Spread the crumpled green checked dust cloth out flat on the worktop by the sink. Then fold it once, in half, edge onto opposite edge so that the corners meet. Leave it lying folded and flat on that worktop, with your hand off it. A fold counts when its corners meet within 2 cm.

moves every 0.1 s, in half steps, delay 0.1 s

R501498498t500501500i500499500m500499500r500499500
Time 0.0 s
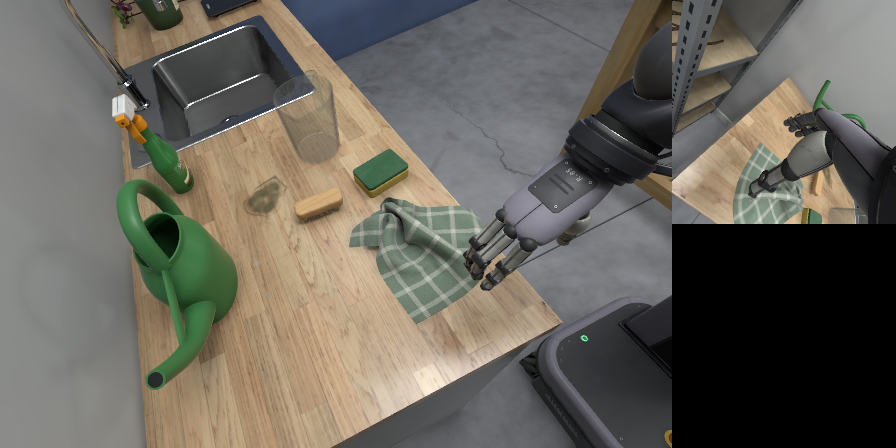C555 R536588297500600500409500459081t513490603i518589604m503590605r489590602e625517318

R494504500500498500500t500502500r500495500
R482514503500496500500t500512503i500494502m500496501r500494500
R463532508500492500500t500507501i500493501m500496500r500497500
R444548513500490500500t500513501i500486501m500489500r500491500
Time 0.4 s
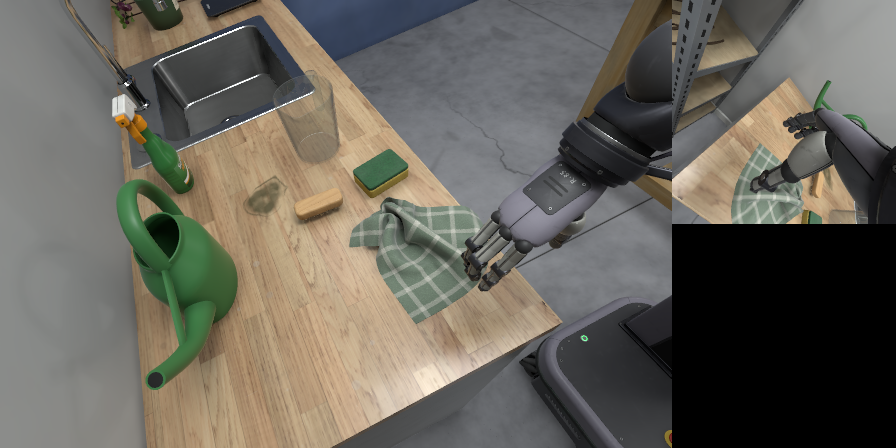C555 R534589298500600500410500457075t513498605i518584606m503586606r490585602e622518319

R426562516500486500500t500509499m500489499r500488500
R414572519500484500500t500508499i500491499m500489500r500489500
R412574520501484502500t500509499i500491499m500488500r500488500
R415572521501484502500t500509500i500493500
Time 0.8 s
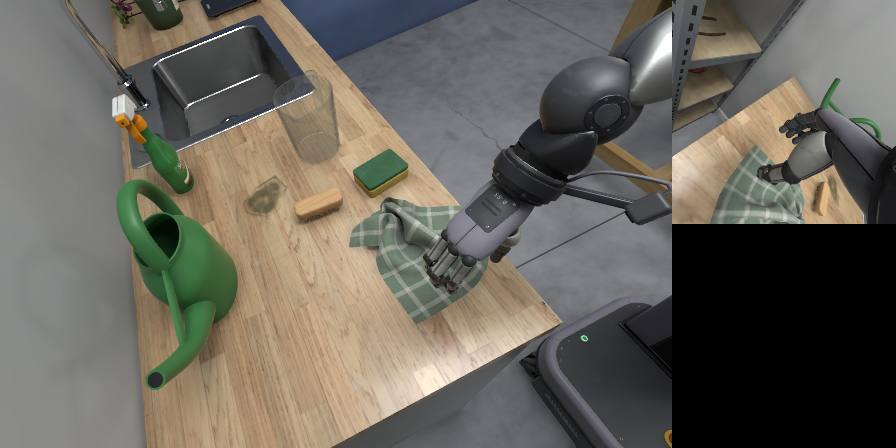C555 R521600300501600500413501450050t513508604i518570605m503572605r490571602e606524325

R426562518501486502500t500505500i500495500m500495500r500495500
R444550513501490502500t500504500i500495500m500495500r500495500
R463532510501494502500t500503500i500495500m500495500r500495500
R481516505t500503500i500495500m500495500r500495500
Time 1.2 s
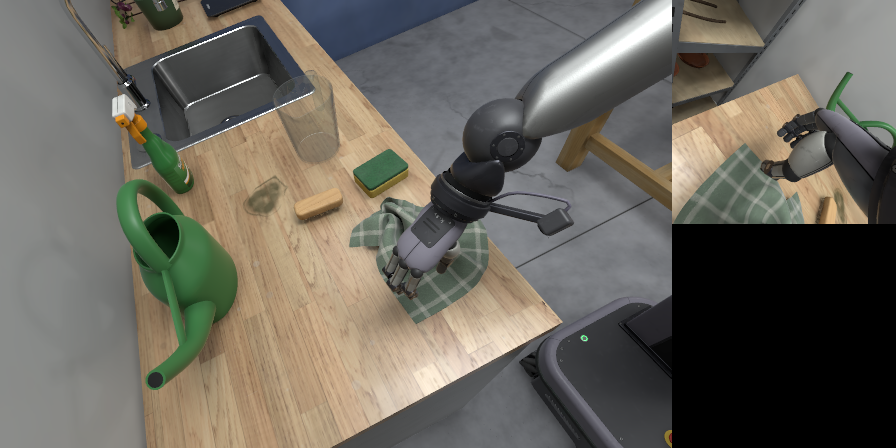C555 R511609303500600500417500445036t513515604i518563605m503565605r490563602e594532329

Rt500504500i500495500m500495500r500495500
Rt500504500i500495500m500495500r500494500
Rt500504500i500495500m500495500r500494500
Rt500504500i500495500m500495500r500494500
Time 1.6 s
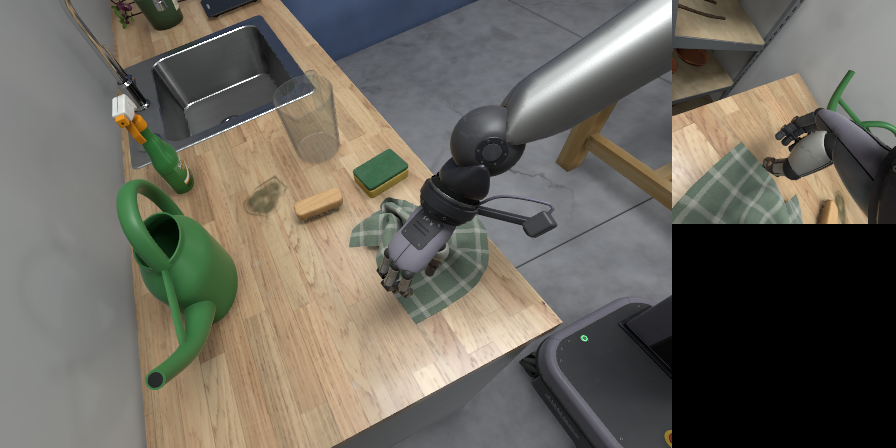C555 R510610304500600500417500444026t513519604i518557605m503558605r490557602e593533330

Rt500504500i500495500m500495500r500494500
Rt500504500i500495500m500495500r500494500
R503498497t500505500i500495500m500495500r500494500
R505496496i500495500m500495500r500494500
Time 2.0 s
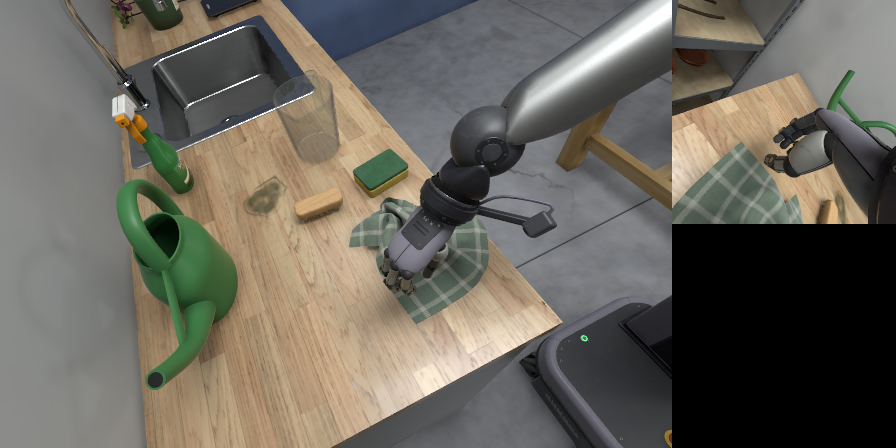C555 R510610304500600500417500444015t513524605i518551605m503552605r490549603e593533330

Rt500505500i500494500m500494500r500494500
Rt500505500i500494500m500494500r500495500
Rt500505500i500494500m500494500
Rt500505500m500495500
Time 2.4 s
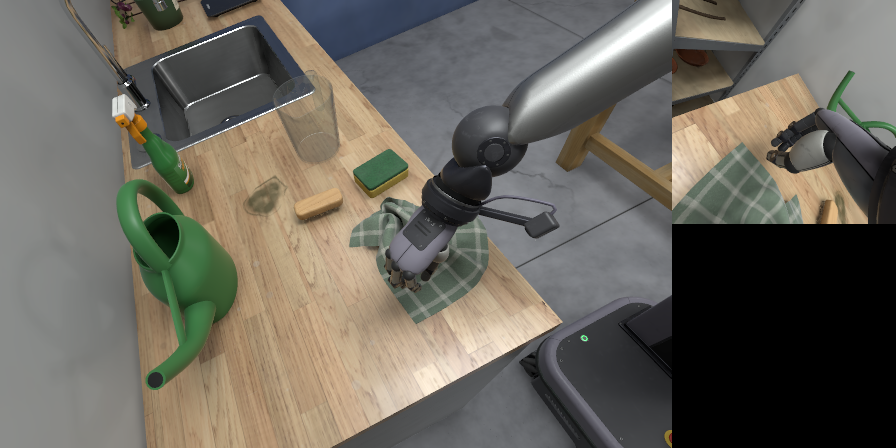C555 R510609303500600500417500444003t513530605i518544606m503545606r490543603e593532329

Rt500505500
Rt500505500
R501502498t500505499i500497499m500498499
R503516497t501514495i499491497m500495498
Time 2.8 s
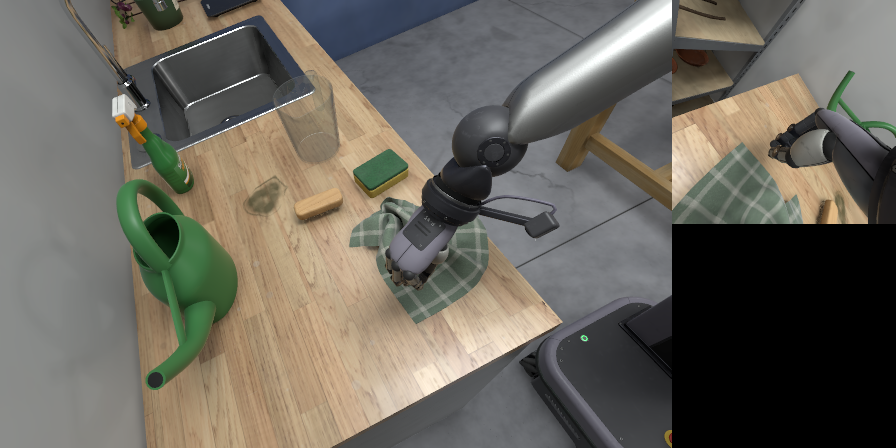C555 R510610303500600500417500444000t513534605i518543606m503542606r490543603e593533329

R503536495t503524488i498485493m501493496
R505560495t502515493i499490496m500496498
R505576495t501505498i499495498m500499499
R505576495t500499500i499498499m499500500
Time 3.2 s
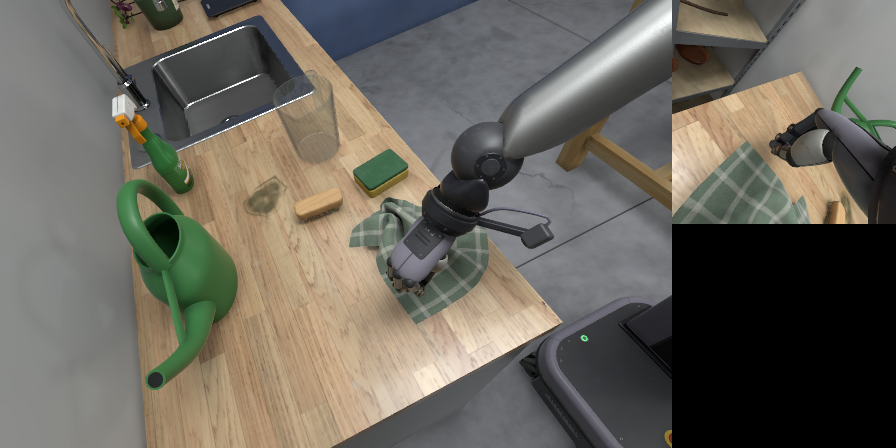C555 R510617303500600500417500444000t512537603i519542605m503540605r490543603e591535331

R505566495i499498499
R505550495
R503536497
R503530497
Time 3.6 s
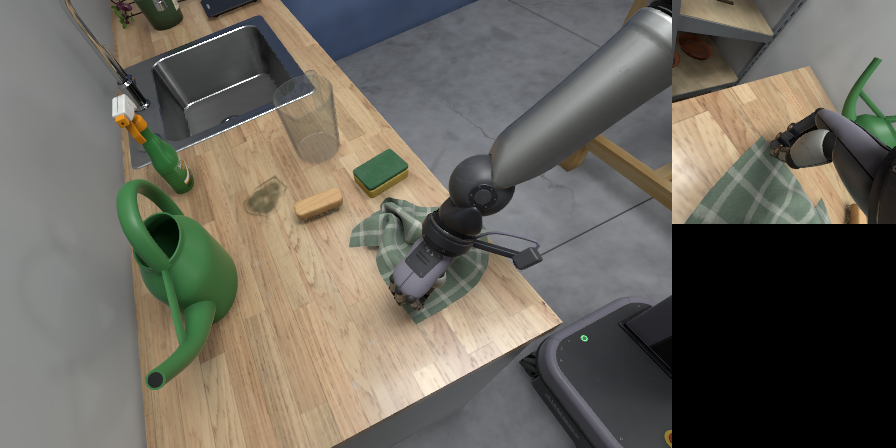C555 R510627302500600500417500444000t512535604i518542605m503541605r490543603e587539332

R502526499m501500500
R502524499
R502522499
hold
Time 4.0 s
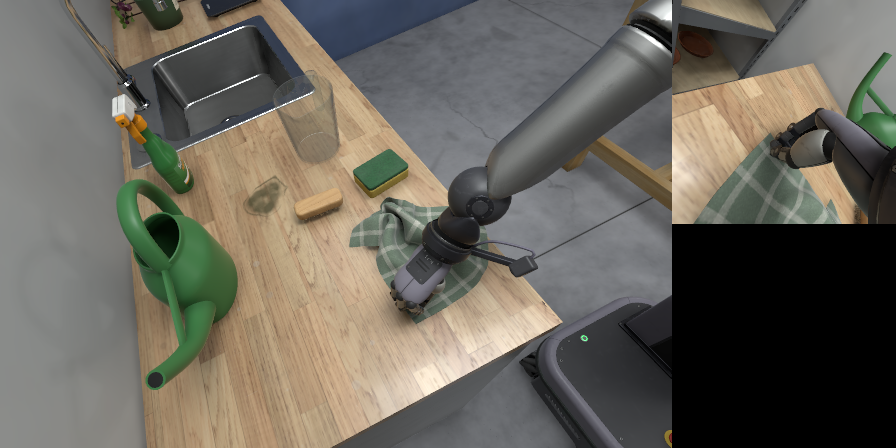C555 R510631302500600500417500444000t512535604i518542605m504541605r490543603e585542333

hold
Rt501510496i499492497m500496498r500496500
Rt503522489i498485493m500492496
Rt505532480i497478488m501489494
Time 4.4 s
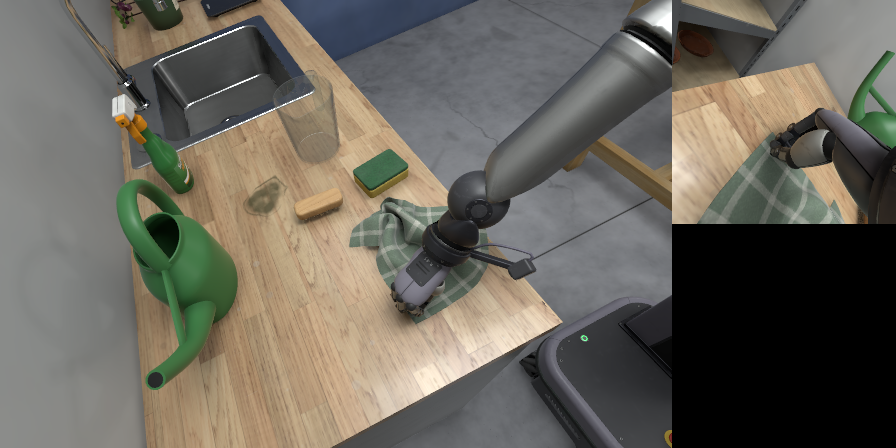C555 R510632302500600500417500444000t512537603i518541605m503540604r489540603e585542334

Rt506531481
Rt506528483m502491495
hold
R503502497
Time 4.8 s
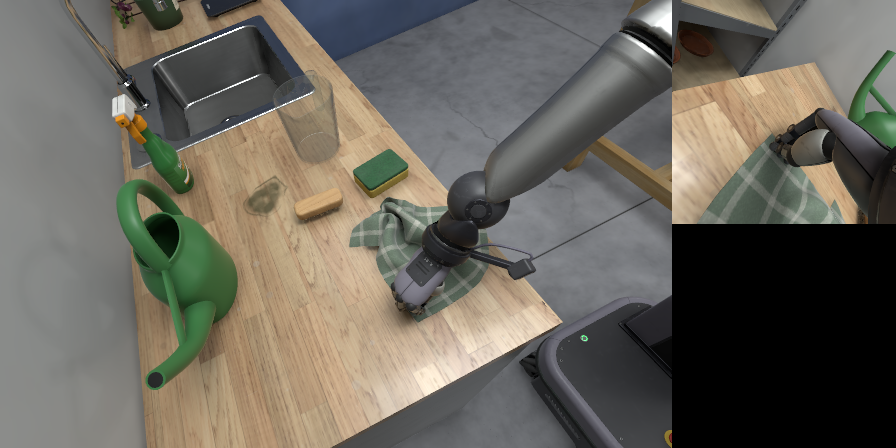C555 R510632302500600500417500444000t511541602i518539604m503540605r490539603e585542334

R501506498t506526483
R501510498
R502498499
hold
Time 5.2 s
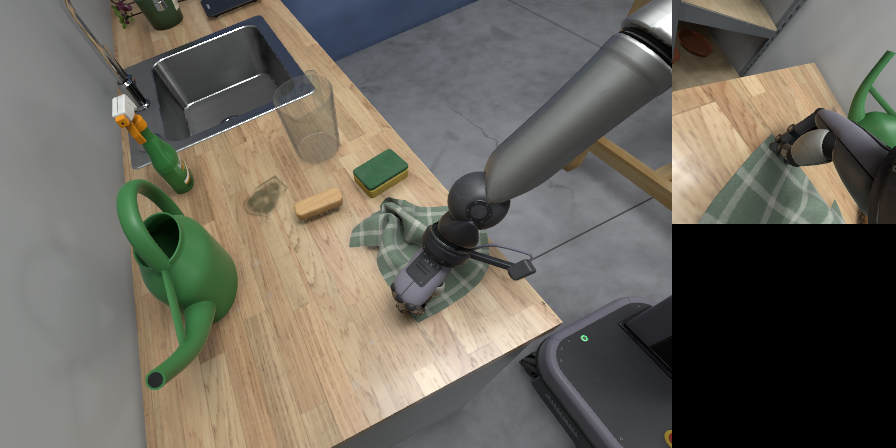C555 R510632302499600500417500444000t512541602i518538604m504539604r490539603e584543334

hold
hold
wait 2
R496498486
R487500475
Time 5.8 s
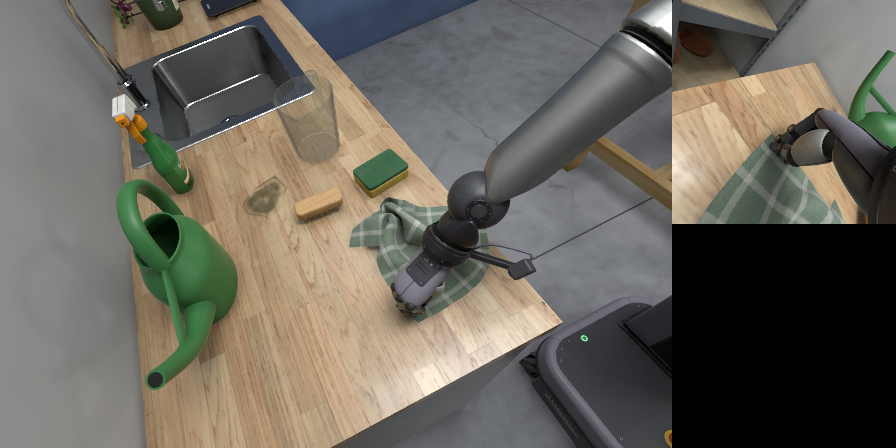C555 R510632302500600500417500444000t512541602i518538604m504540605r490539603e584542333

R476500457500502500500
R468500442500504500500
R461500434500506500500
R458500429498506501500
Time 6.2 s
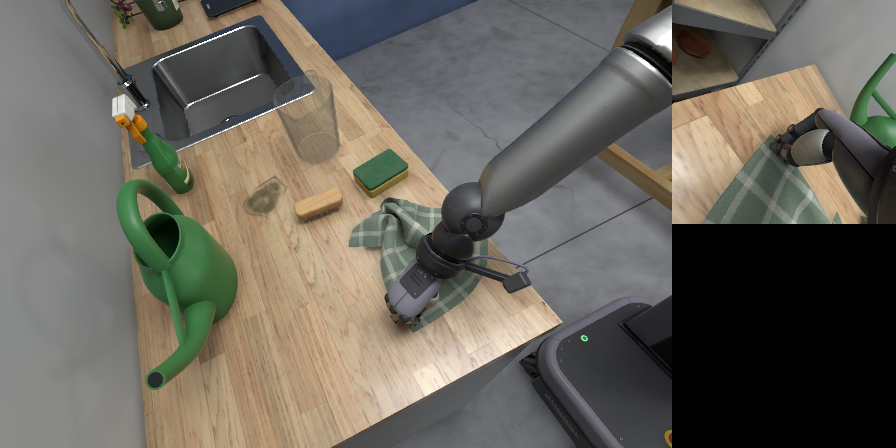C555 R506632296500600500416500445000t512541602i518538604m504540605r490539603e583546325

R457500427498506501500
R457500427498506501500
R457502427500506500500
R459502426500506500500
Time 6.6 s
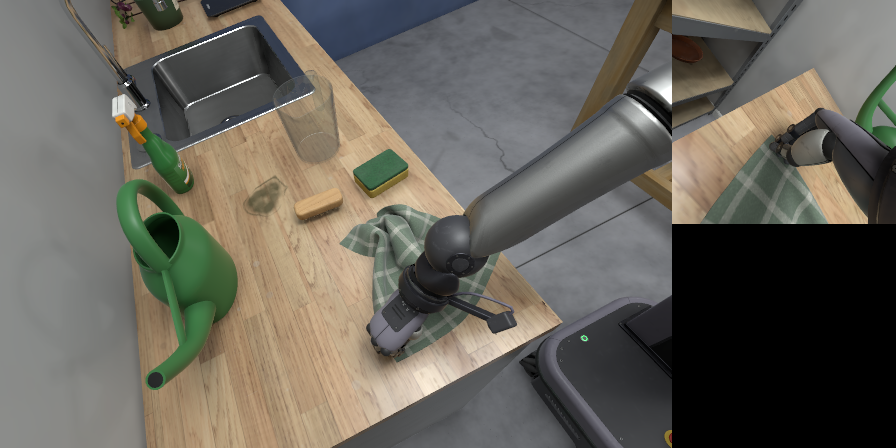C555 R499632285500600500414500448000t512541602i518538604m504539605r490539603e581554314

R466502435500506500500
R473498447
R483482467
R494460487
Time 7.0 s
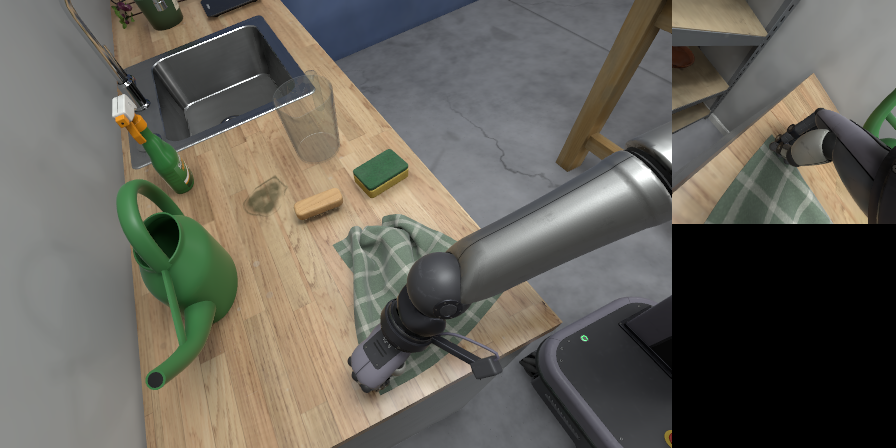C555 R494632275501600500413501451000t512541602i518538604m504539604r490539603e579562307

R509434512
R526416536
R543420567
R558436590i498483490m501492494r500503500
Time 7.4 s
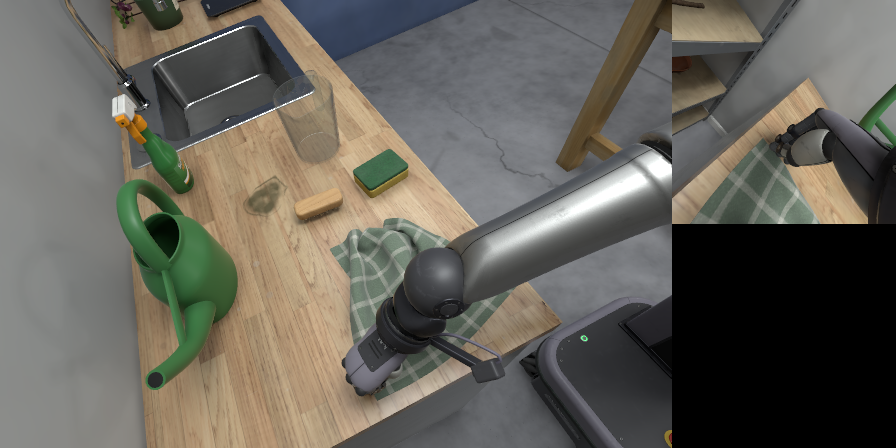C555 R495623277500600500413500451000t512541602i518538604m504540605r490539603e583552310

R568452604t504520488i499488494m500494496
R573458609500500500500t502511493i500493497m500497498
R576462610t501503497i502497499m501499500r500502500e554416583
R576462610t500495501i501501501m501501501e558426582
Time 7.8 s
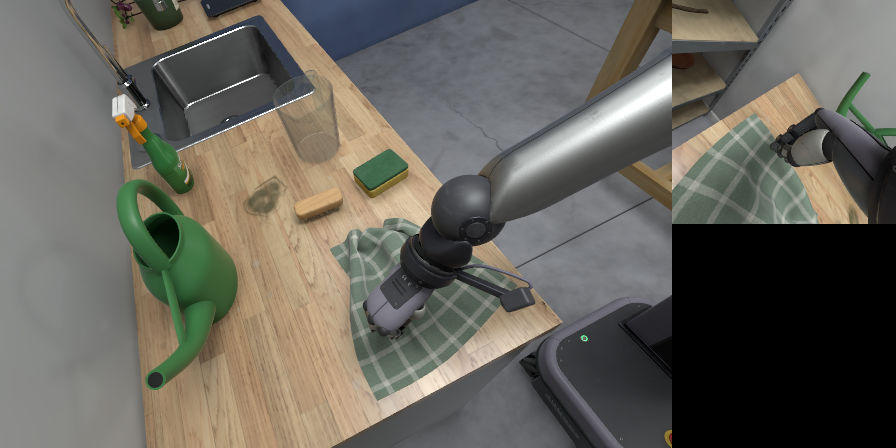C555 R504615294500600499413500451000t511542601i520539604m502540604r490541602e590537322

R573464607t499495501i499503501
R567466602
R556472584
R545478565
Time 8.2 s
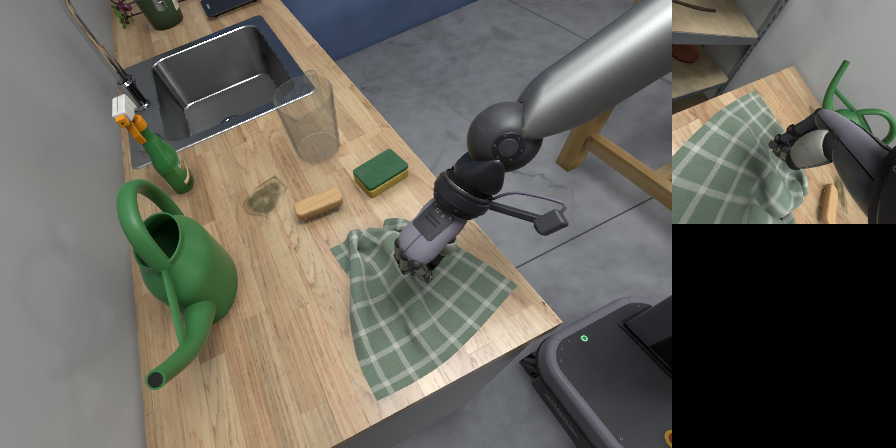C555 R515609310499600499413499451000t511539601i519540605m503540605r490542602e599528335

R527486538
Ri501501500
R506498507t499497500
Ri501502501
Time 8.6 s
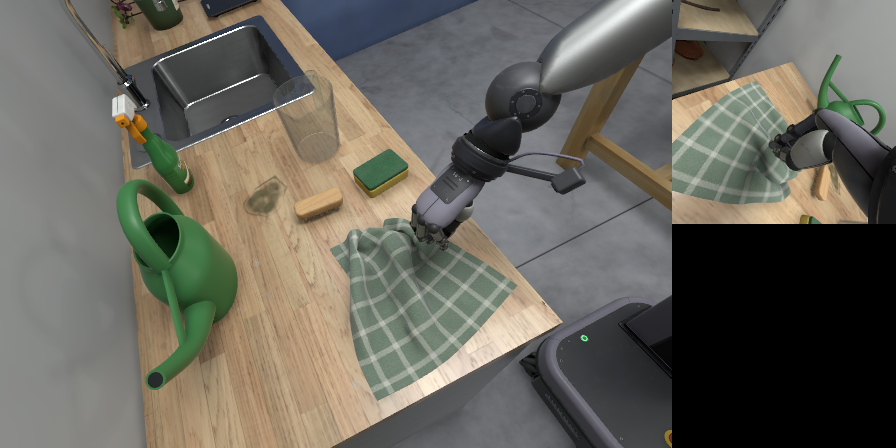C555 R519607317500600500413500451000t511539601i520540605m503540605r490542602e602526338

Rt498497500
hold
R503498497
R517506493500498500500
R532516489500496500500
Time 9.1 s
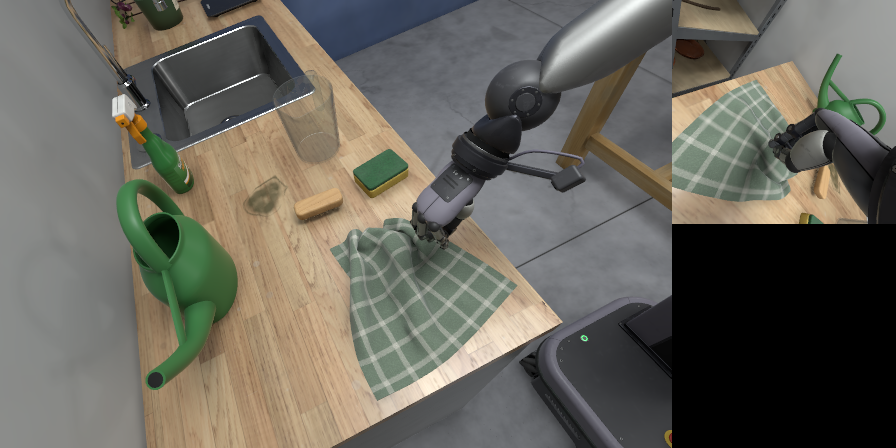C555 R520607317500600500413500451000t512538600i520541605m503540605r490542602e602526338

R557530480500494500500
R578542473500492500500
R594552466500490500500
R600560464500488500500
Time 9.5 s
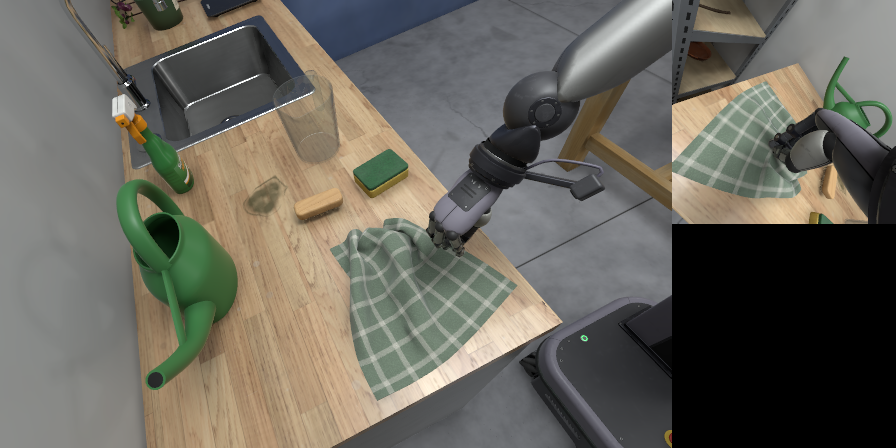C555 R528612314500600500414500448000t512538600i520541605m503540605r490542602e605524342

R583568471
R559572480500494500500
R532564489500496500500
R515552494
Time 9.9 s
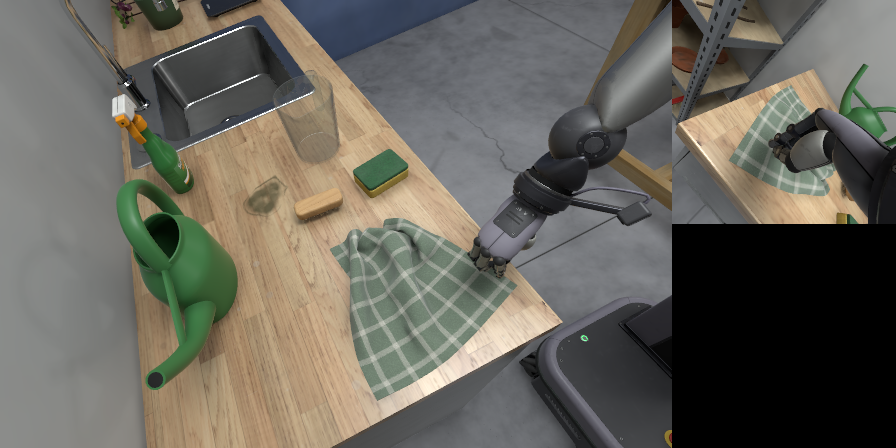C555 R540623310500600500417500444000t512538600i520541605m503540605r490542602e604527349

R507538496
R503532497
R501526498
R501524498
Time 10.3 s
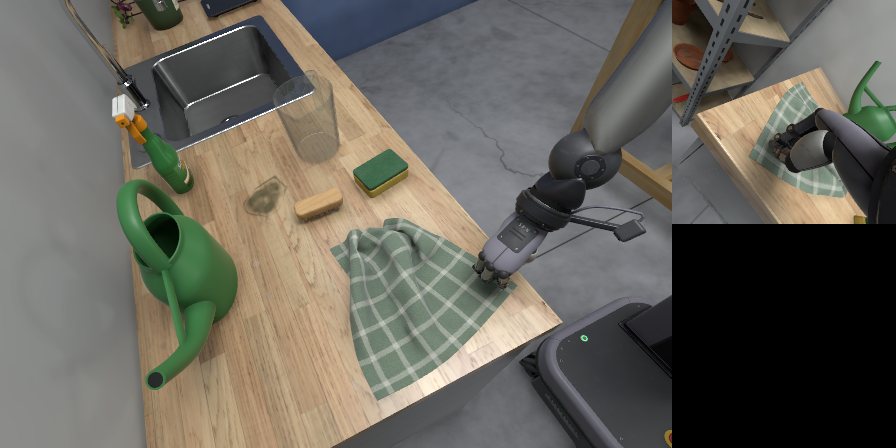C555 R542630310500600500417500444000t512538600i520541605m503540605r490542602e600530352

R504516491500504500500
R510508483500508500500i499500500
R517502471500516500500t499504499i499495498m500498499r500496500
R522502459500522500500t501516493i498488494m501494497
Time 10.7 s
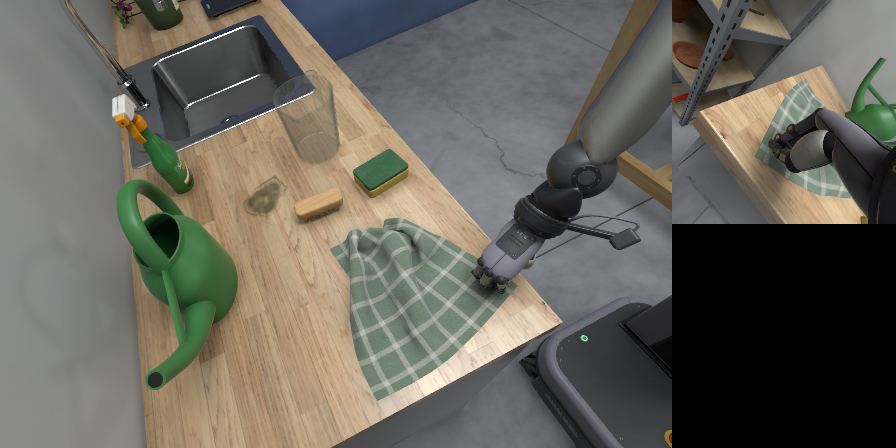C555 R542632308500600499416500446000t511538601i520541605m503540605r490542602e599531350

R524502452500526500500t504527485i497482490m501491495
R526502449500526500500t505527485i498481490
R525502456499524498500t507528484
R521500463499518498500m500489494
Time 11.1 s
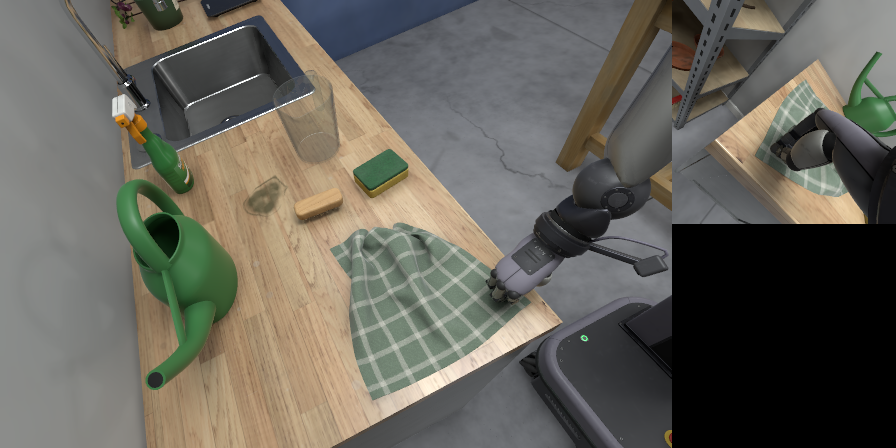C555 R545632301500600499410499457000t511540601i517537604m505540605r490538602e599528340

R515484477500512500500i499483490
R506462490500506500500
R490436509500502500500t506527484i498483490
R474422528500498500500
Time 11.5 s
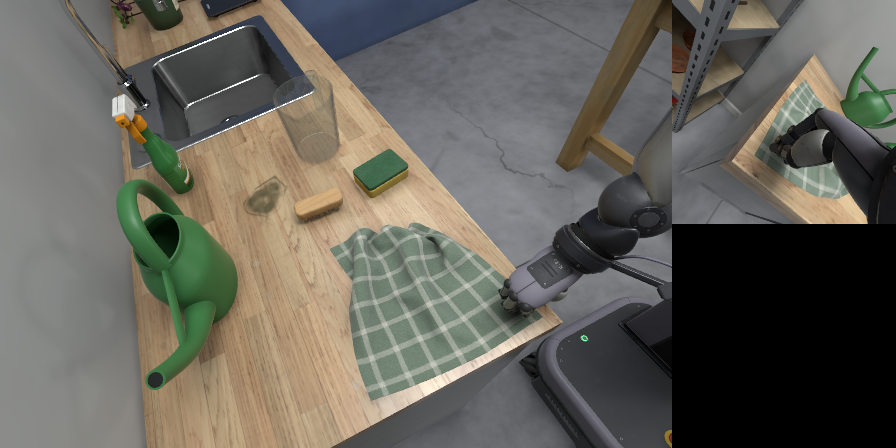C555 R547629298500600499407500463000t511541601i517537604m503541605r490538602e604524335

R452428552500494500500
R433442572500492500500t503513494i499493497m501495497r500503500
R420456588500490500500t501505497i500497499m500497498r500504500
R416464595502490499500t501501499i501500500m500499499e479514537
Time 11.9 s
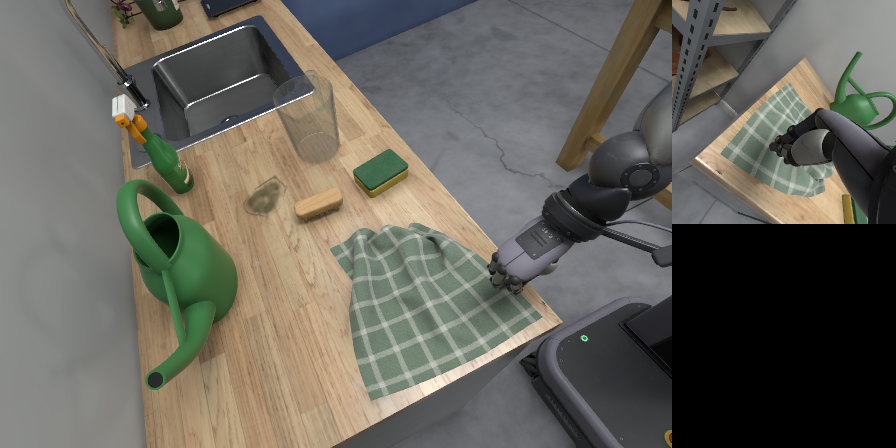C555 R539619306500600499408500461000t511542602i518538604m503541605r490540602e608522337

R417468597502490499500t500500499i501500500e472520535
R416468595502490499500t500497500i501502500m501500500e467524532
R419470592501490502500m500499500e463528533
R424472587501490502500t499498500m499500500e463530533
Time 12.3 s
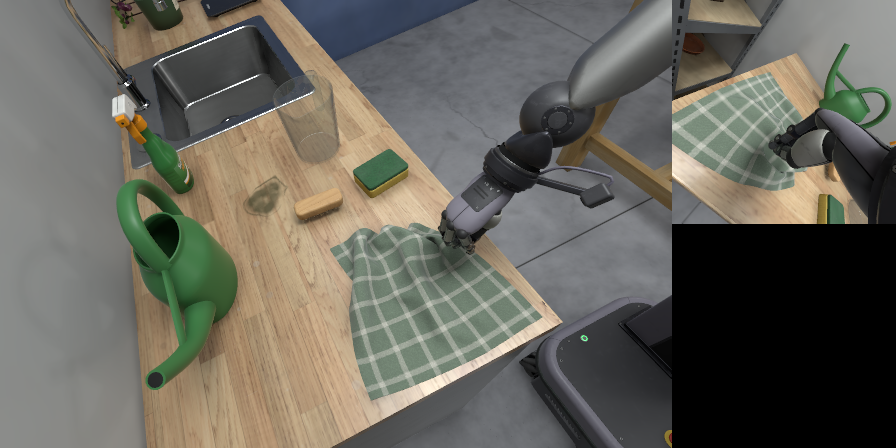C555 R526613321501600499411500455000t511540601i520539605m503541605r490542602e603525342

R437478573501492502500
R453482554i501502501
R472488533t499498500
R487492514500498500500
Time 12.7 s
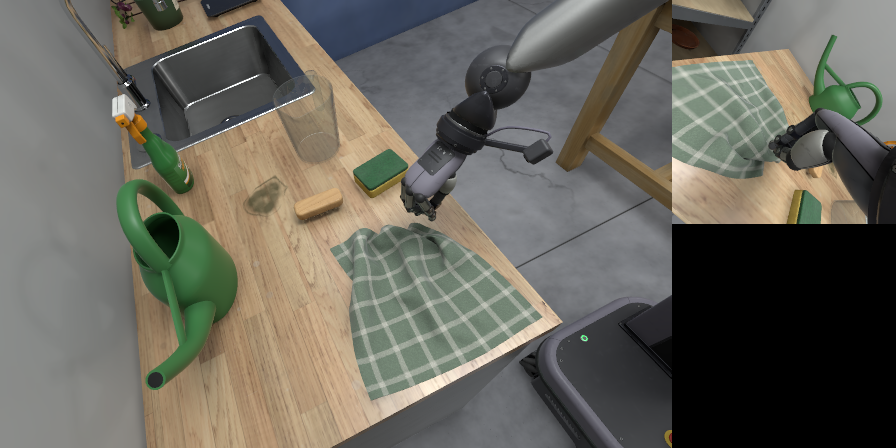C555 R516610333500600500412500452000t511539601i520540605m502541605r490542602e599529346

hold
hold
hold
R502498499m501500500
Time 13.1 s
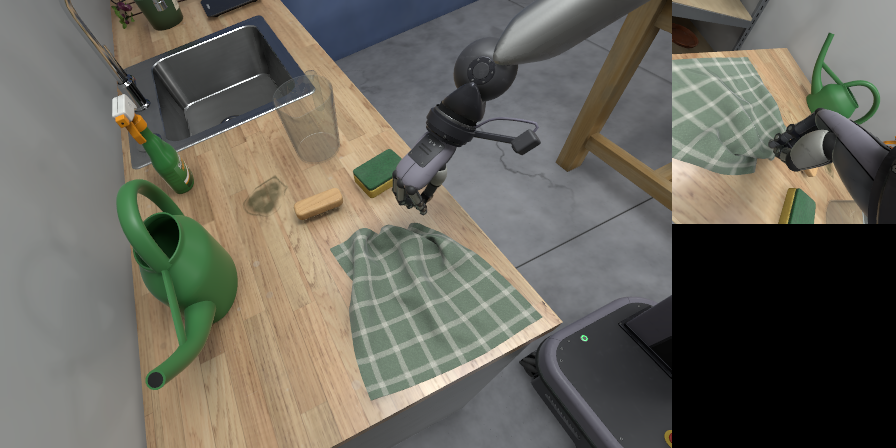C555 R515610334500600499413500451000t511539601i520540605m502541605r490542602e598530346

hold
R508504498500494500500
R513510494500486500500
R523520492500474500500
R528528490501464502500
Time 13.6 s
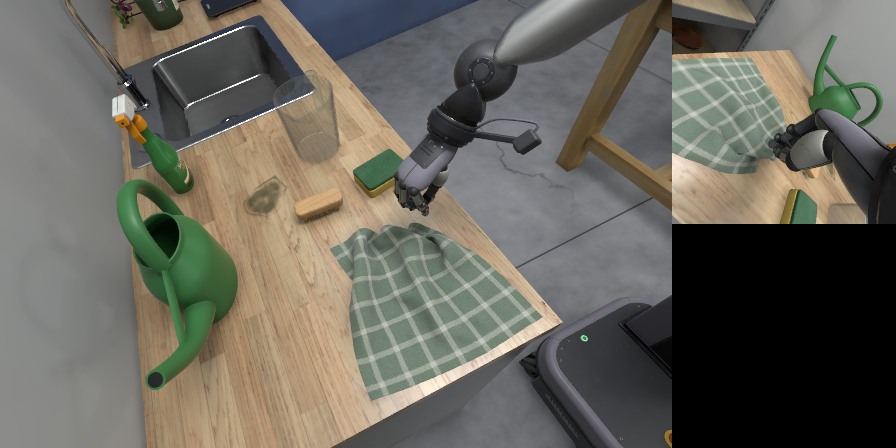C555 R516611334501600499416500446000t511539601i520541605m503541605r490542602e598530349

R534536489501458502500
R536544488500456500500
R536556488500458500500
R530566490500464500500
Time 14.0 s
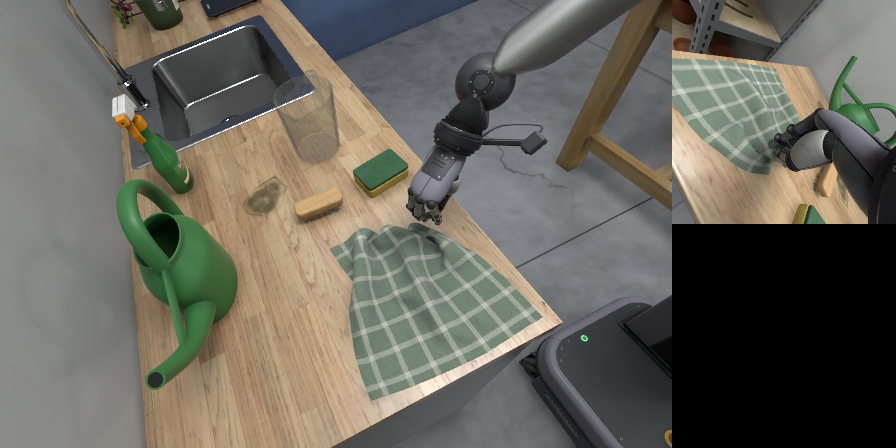C555 R521618332500600500430500428000t511539601i520541605m503541605r490542602e598534356

R521564492500476500500
R512556497500486500500
R507544496
R504536499
